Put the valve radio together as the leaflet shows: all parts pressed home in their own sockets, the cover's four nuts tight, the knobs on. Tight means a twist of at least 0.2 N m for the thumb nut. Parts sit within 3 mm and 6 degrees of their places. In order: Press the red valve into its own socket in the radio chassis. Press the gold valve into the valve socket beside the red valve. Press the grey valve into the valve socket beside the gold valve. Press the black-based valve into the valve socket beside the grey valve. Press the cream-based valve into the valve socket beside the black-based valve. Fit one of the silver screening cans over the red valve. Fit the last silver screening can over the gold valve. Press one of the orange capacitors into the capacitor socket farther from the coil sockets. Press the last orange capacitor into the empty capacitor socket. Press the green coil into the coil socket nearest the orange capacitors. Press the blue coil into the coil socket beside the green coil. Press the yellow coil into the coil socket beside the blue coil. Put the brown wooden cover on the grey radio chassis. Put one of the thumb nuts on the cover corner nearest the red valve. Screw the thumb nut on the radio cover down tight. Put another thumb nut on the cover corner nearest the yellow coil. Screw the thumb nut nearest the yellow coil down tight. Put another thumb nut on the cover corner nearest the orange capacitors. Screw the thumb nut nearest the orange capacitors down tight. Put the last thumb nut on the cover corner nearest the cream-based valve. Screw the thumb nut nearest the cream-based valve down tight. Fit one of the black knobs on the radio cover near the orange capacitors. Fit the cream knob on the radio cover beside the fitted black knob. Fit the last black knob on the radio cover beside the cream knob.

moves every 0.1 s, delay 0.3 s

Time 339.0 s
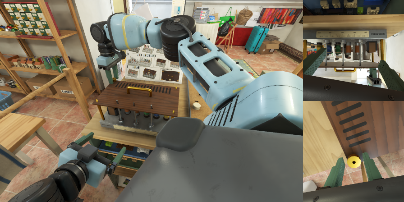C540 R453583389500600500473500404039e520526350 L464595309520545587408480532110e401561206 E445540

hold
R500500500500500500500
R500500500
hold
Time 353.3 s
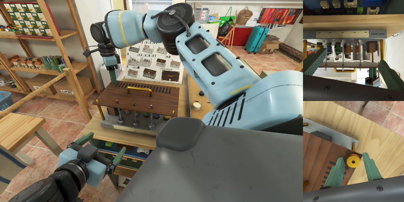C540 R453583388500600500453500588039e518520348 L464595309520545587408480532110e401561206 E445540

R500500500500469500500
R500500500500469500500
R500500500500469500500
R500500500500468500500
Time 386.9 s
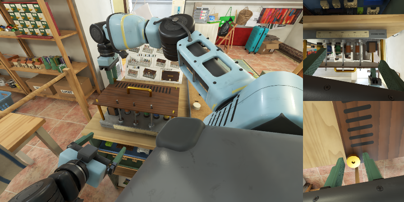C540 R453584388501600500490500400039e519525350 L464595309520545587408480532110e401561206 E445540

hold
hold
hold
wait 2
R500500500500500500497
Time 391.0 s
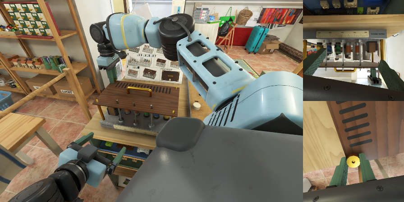C540 R453584388501600500469500405025e519525350 L464595309520545587408480532110e401561206 E445540

R500500500500524500500
R500500500500516500500
R500500500500514500500
R500500500500514500500
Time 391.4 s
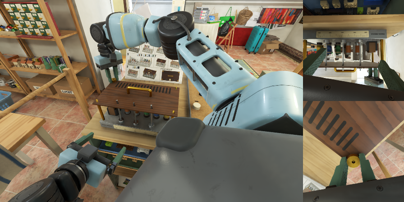C540 R453584388501600499425500434025e519524349 L464595309520545587408480532110e401561206 E445540

R500500500500514500500
R500500500500514500500
R500500500500513500500
R500500500500513500500
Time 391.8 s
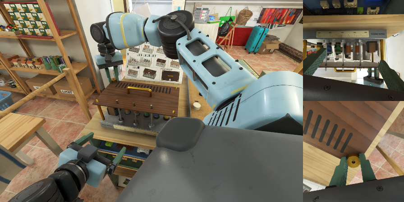C540 R453584388501600499413500451026e519523349 L464595309520545587408480532110e401561206 E445540

R500500500500520500500
R500500500500530500500
R500500500500537500500
R500500500500540500500
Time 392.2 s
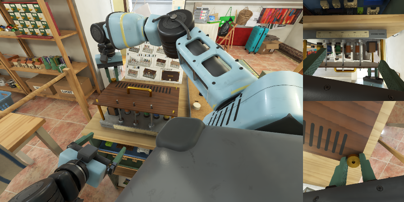C540 R453584388501600499405500470025e518523349 L464595309520545587408480532110e401561206 E445540

R500500500500541500500
R500500500500541500500
R500500500500535500500
R500500500500524500500
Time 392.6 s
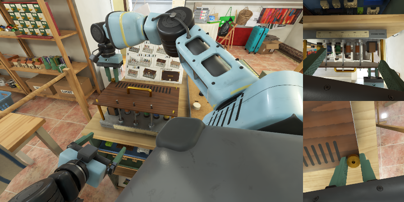C540 R453584388500600499403500524026e518522348 L464595309520545587408480532110e401561206 E445540

R501500500500517500500
R500500500500514500500
R500500500500513500500
R500500500500513500500
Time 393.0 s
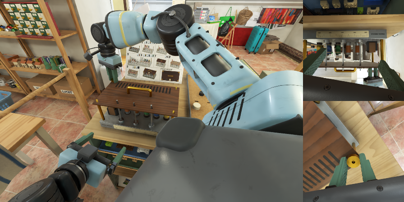C540 R453584388499600499422500563026e518520348 L464595309520545587408480532110e401561206 E445540

R500500500500514500500
R500500500500513500500
R500500500500513500500
R500500500500514500500
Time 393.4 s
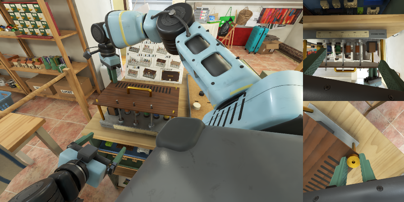C540 R453584388499600499437500577025e518520348 L464595309520545587408480532110e401561206 E445540

R500500500500514500500
R500500500500514500500
R500500500500514500500
R500500500500514500500
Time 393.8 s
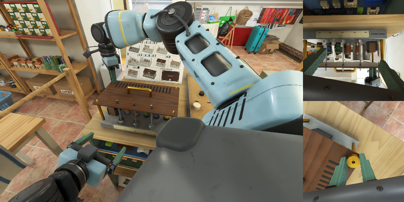C540 R453584388499600499453500588026e518519347 L464595309520545587408480532110e401561206 E445540

R501500500500514500500
R501500500500514500500
R500500500500513500500
R500500500500513500500
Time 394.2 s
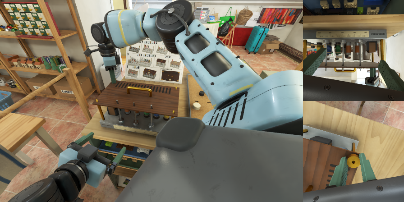C540 R453584388499600499472500596026e518518347 L464595309520545587408480532110e401561206 E445540

R500500500500510500500
R500500500500506500500
hold
hold
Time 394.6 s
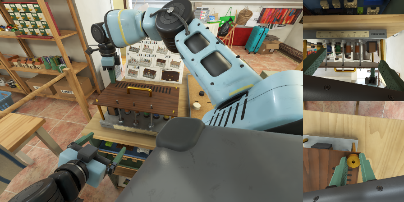C540 R453584388499600500490500600025e518518347 L464595309520545587408480532110e401561206 E445540

R500500500500500500514
hold
hold
hold
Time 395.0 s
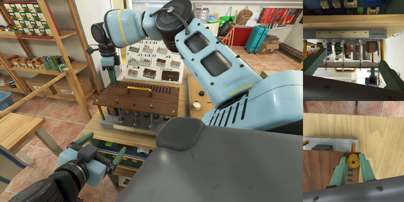C540 R453584388499600500493500600025e518517347 L464595309520545587408480532110e401561206 E445540

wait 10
R500500500500493500500
R500500500500481500500
R500500500500472500500
R500500500500469500500
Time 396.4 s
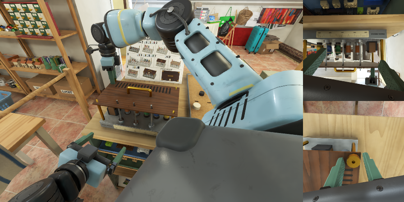C540 R453584388499600500493500600039e518518347 L464595309520545587408480532110e401561206 E445540

R500500500500469500500
R500500500500469500500
R500500500500469500500
R500500499500469500500
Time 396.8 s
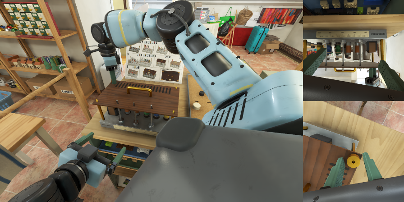C540 R453584388499600499459500591039e518519347 L464595309520545587408480532110e401561206 E445540

R500500499500468500500
R500501500500468500500
R500501500500469500500
R500500500500469500500
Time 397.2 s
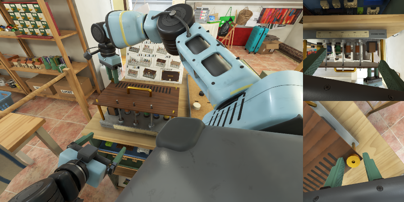C540 R453584388499600499422500563039e518520348 L464595309520545587408480532110e401561206 E445540

R500500500500469500500
R500500500500469500500
R500500500500469500500
R500500500500469500500
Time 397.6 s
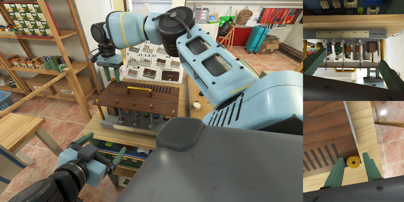C540 R453584388500600499402500521039e519522349 L464595309520545587408480532110e401561206 E445540

R500500500500469499500
R500500500500469499500
R500500500500469500500
R501500500500469500500
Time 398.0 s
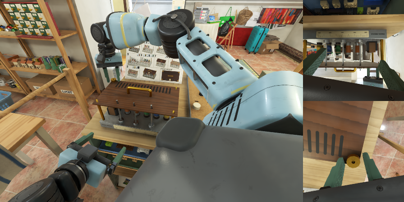C540 R453584388500600499403500475039e519523349 L464595309520545587408480532110e401561206 E445540

R500500500500469500500
R500500500500469500500
R500500500500469500500
R500500500500469500500
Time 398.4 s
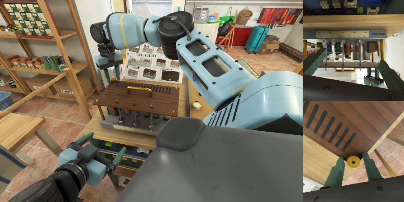C540 R453584388501600499425500434039e519524349 L464595310520545587408480532110e401561206 E445540

R500500500500469500500
R500500501500469500500
R500500501500469500500
R500500500500476500500
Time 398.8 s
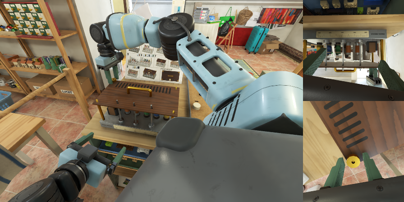C540 R453584388501600500462500407039e519525350 L464595309520545587408480532110e401561206 E445540

R500500500500488500500
hold
hold
hold
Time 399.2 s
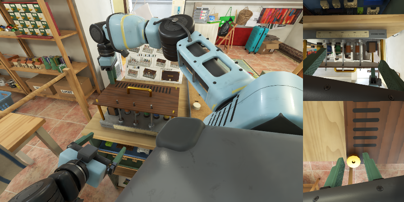C540 R453584388501600500504500400039e519525350 L464595309520545587408480532110e401561206 E445540

R501500500
hold
hold
hold
R500500499500500500497
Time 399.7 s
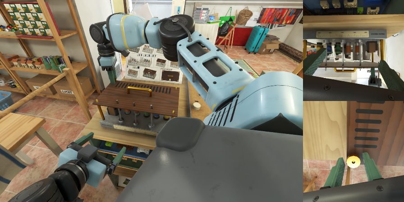C540 R453584389501600500507500400039e519525350 L464595309520545587408480532110e401561206 E445540

hold
R500500500500500500497
R500500500500500500497
R499500500500500500497
R500500500500500500497
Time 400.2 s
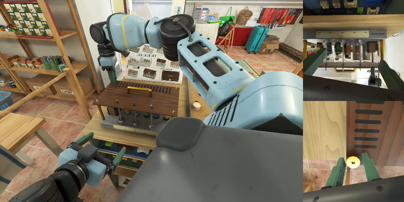C540 R453584388501600500507500400035e519525350 L464595309520545587408480532110e401561206 E445540

R500500500500500500497
R500500500500500500497
R500500500500500500497
R500500500500500500497
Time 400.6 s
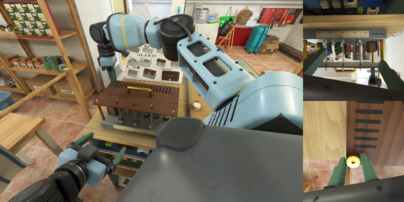C540 R453584388501600500507500400029e519525350 L464595309520545587408480532110e401561206 E445540

hold
R500500500500500500497
hold
R500500500500500500497
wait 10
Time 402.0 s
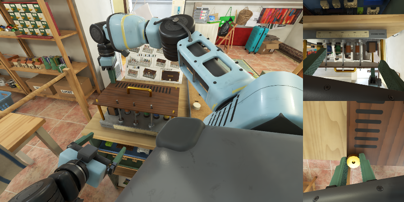C540 R453584388501600500507500400025e519525350 L464595309520545587408480532110e401561206 E445540

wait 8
R500500500500509500500
R500500500500525500500
R500500499500536500500
R500500499500534500500
R500500500500524500500
R500500500500516500500
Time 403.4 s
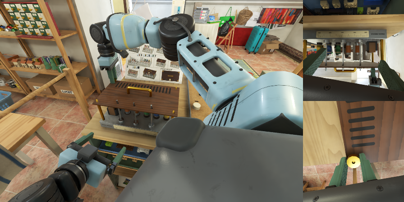C540 R453584388502600500483500401026e519525350 L464595309520545587408480532110e401561206 E445540

R499500500500514500500
R499500500500514500500
R500500500500514500500
R500500500500514500500
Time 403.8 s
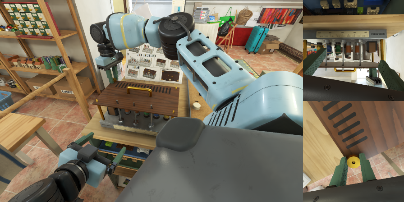C540 R453584388502600500452500412025e519524350 L464595309520545587408480532110e401561206 E445540

R500500500500514500500
R500500500500514500500
R500500500500495500500
hold
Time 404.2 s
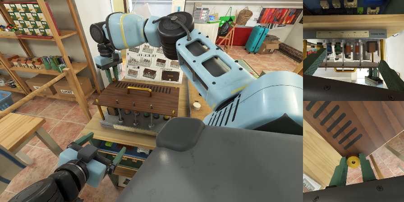C540 R453584388501600499435500424026e518524349 L464595309520545587408480532110e401561206 E445540

hold
hold
hold
R500500500500500500514
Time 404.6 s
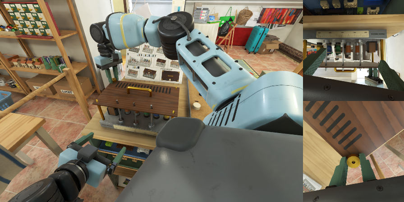C540 R453584388501600499436500423025e518524349 L464595309520545587408480532110e401561206 E445540

hold
hold
hold
hold
hold
